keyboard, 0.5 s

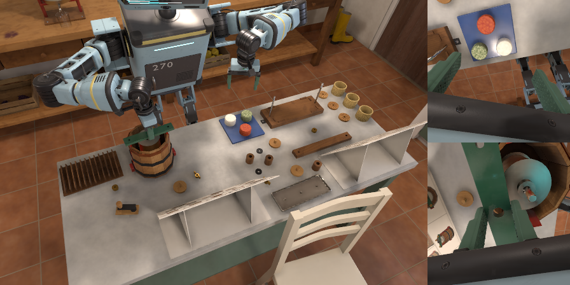R -223 845 728, -1 100 0, -46 0 89, 34. L 143 796 956, 0 100 0, -100 0 5, 100. Base. Camera 1094, 2 78 63, 100 -3 0

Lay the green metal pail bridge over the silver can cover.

R> a19 f3 w46 x33
